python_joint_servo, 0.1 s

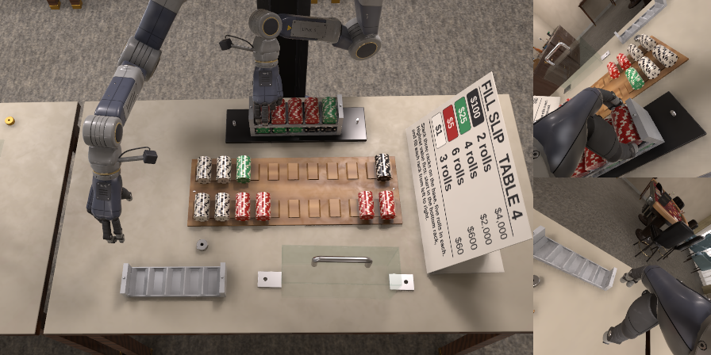R joints 45 47 -39 72 28 -72 2, 613 -385 151, 0 0 -100, 99 -14 0, 90, tips 14 -6 124, 24 99 126, 6 99 125, -10 40 66, -21 39 59. L joints -47 5 -28 109 -34 -101 65, 275 -61 94, 0 0 -100, -100 -1 0, 60, tips 15 -10 124, 24 -85 125, 7 -85 125, -10 -42 56, -22 -41 51. Torso joints 683. Base. Camera 1061 -5 1303, -43 -3 -90, -1 100 -3
right.servo_j([0.786, 0.818, -0.687, 1.252, 0.487, -1.250, 0.042])
right.gripper.move(0.090)
right.move_thumb(0.014, -0.006, 0.124)
right.move_index(0.024, 0.099, 0.126)
right.move_middle(0.006, 0.099, 0.125)
right.move_ring(-0.010, 0.040, 0.066)
right.move_little(-0.021, 0.039, 0.059)
left.servo_j([-0.817, 0.081, -0.481, 1.911, -0.598, -1.757, 1.129])
left.gripper.move(0.060)
left.move_thumb(0.015, -0.010, 0.124)
left.move_index(0.024, -0.085, 0.125)
left.move_middle(0.007, -0.085, 0.125)
left.move_ring(-0.010, -0.042, 0.056)
left.move_little(-0.022, -0.041, 0.051)
torso.move(0.683)
base.move(0.000, 0.000, 0.000)

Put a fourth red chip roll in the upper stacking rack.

right.move_thumb(0.015, -0.007, 0.124)
right.move_index(0.024, 0.100, 0.126)
right.move_middle(0.006, 0.100, 0.125)
left.servo_j([-0.816, 0.076, -0.481, 1.906, -0.599, -1.747, 1.133])
left.gripper.move(0.046)
left.move_thumb(0.016, -0.034, 0.121)
left.move_index(0.023, -0.075, 0.125)
left.move_middle(0.006, -0.071, 0.123)
left.move_little(-0.021, -0.041, 0.052)
